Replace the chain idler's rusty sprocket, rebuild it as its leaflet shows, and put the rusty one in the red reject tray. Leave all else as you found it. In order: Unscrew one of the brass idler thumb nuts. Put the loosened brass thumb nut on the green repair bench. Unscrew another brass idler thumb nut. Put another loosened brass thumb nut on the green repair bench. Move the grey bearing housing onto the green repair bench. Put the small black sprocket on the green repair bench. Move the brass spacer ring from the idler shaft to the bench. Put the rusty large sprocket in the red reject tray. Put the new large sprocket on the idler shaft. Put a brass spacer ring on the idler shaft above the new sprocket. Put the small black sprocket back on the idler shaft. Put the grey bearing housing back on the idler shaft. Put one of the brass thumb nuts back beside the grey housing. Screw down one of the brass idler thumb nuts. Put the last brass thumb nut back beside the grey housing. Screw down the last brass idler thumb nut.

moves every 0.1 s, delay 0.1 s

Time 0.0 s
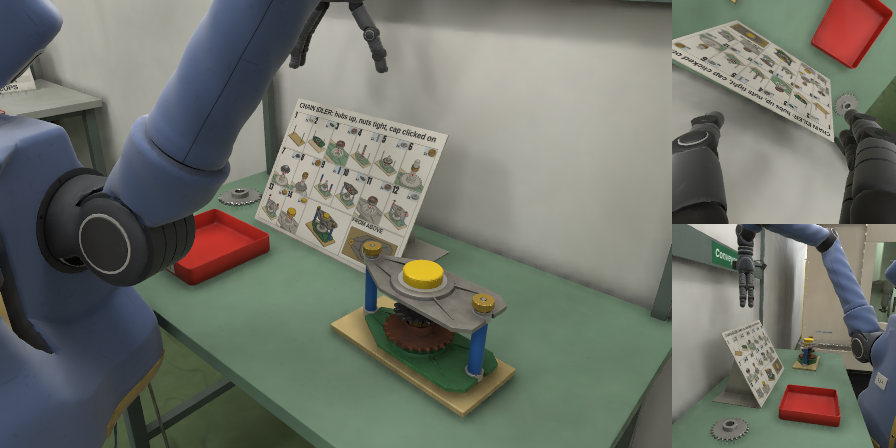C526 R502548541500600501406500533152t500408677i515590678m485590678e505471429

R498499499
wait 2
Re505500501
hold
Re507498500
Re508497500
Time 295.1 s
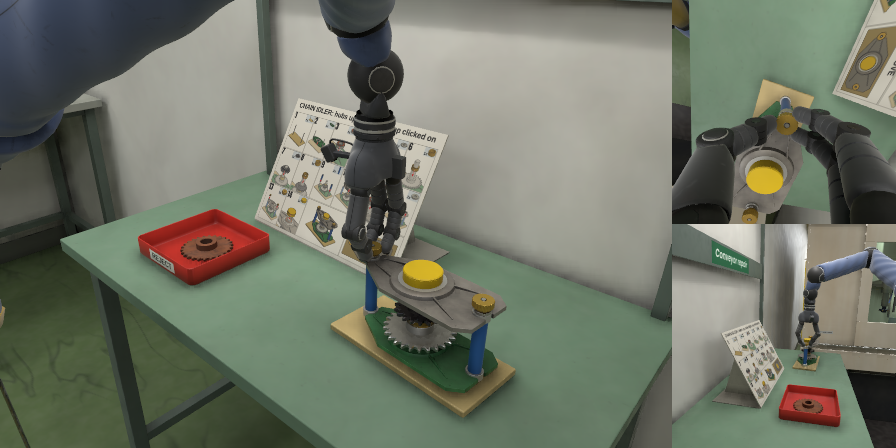C526 R515602444500600500553500585018t500480676i515520678m485520678e501480341

R499490499t500497500i500503500m500503500
R499481499t500493500i500506500m500506500
R500469498t500484500i500516499m500517499
R502460496t500477500i500522500m500522500e481473497
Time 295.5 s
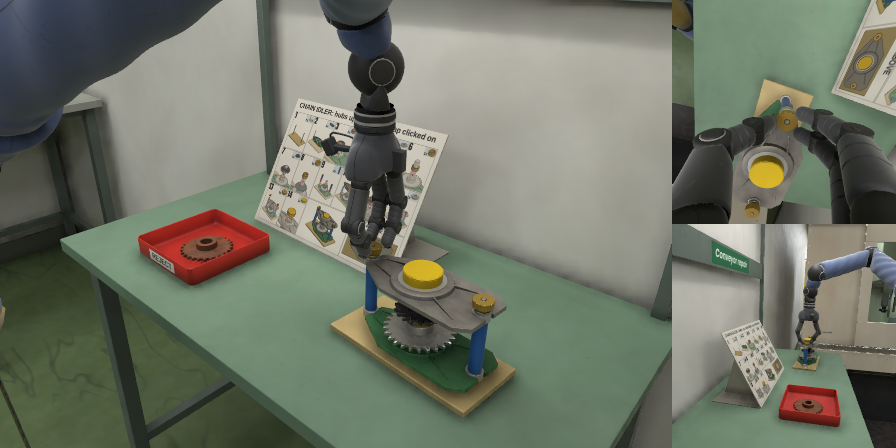C526 R515599443500600500553500584026t500476676i515525678m485524678e500478340

R504455493t500474500i500525500m500526500e472460498
R506455490t500477500i500522500m500522500e473466495
R509456488m500514500
R511462488
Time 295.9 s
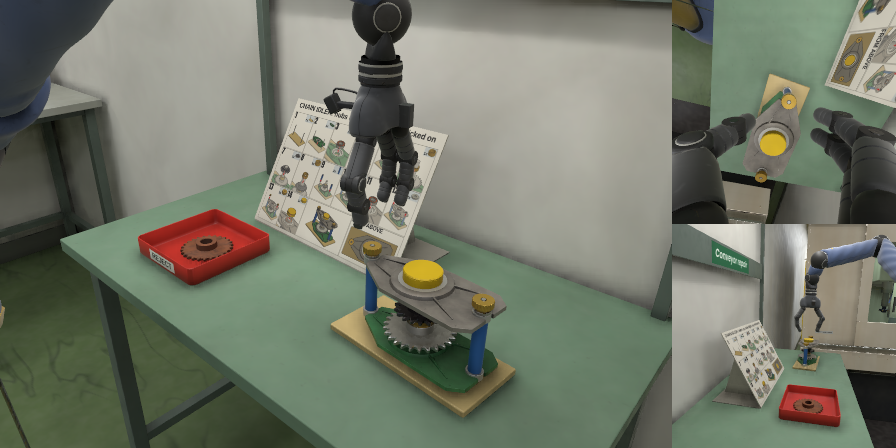C526 R517580440501600500553500585082t500447677i515552678m485552678e489464338

R508471492
R505481495
R502490497
hold
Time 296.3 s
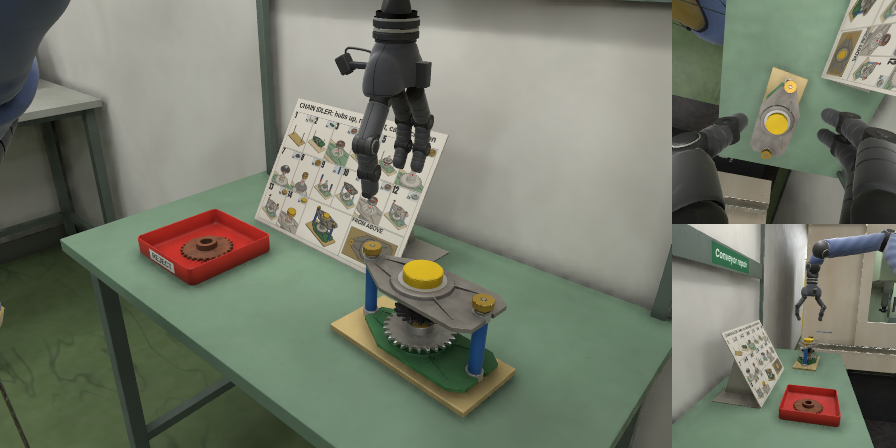C526 R521568437500600500553500585095t500440677i515558678m485558678e483459335

hold
hold
hold
hold
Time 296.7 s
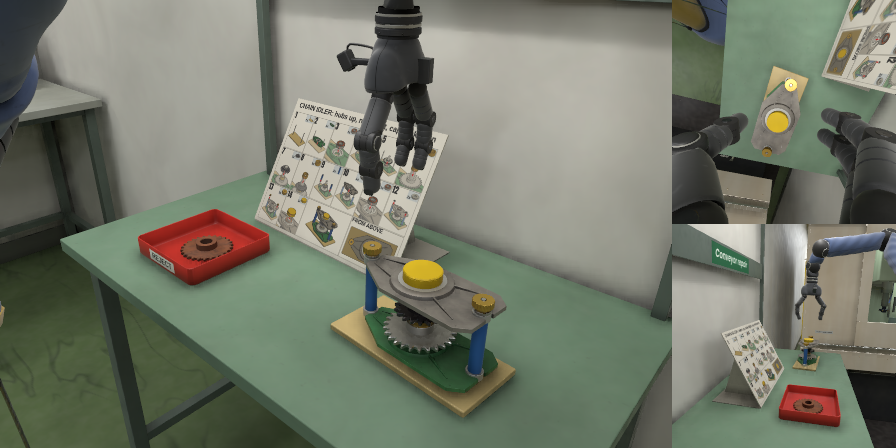C526 R521567436500600500554500584095t500440677i515558678m485558678e482458335

hold
hold
hold
hold
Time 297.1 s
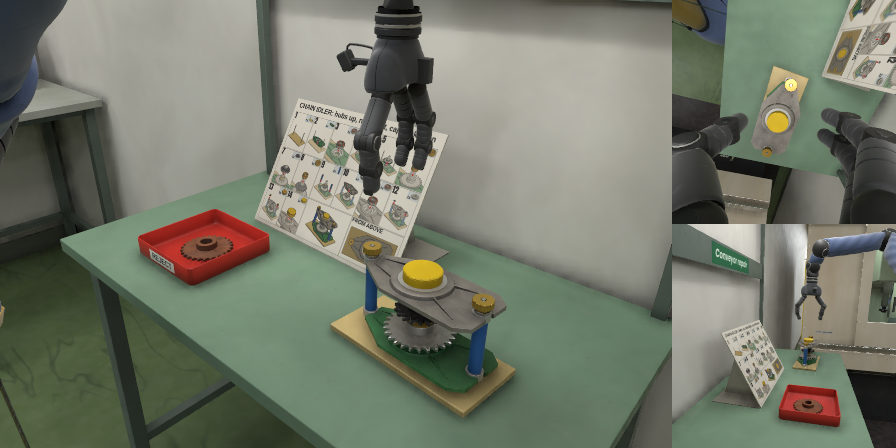C526 R521567436500600500554500584095t500440677i515558678m485558678e482458335

done
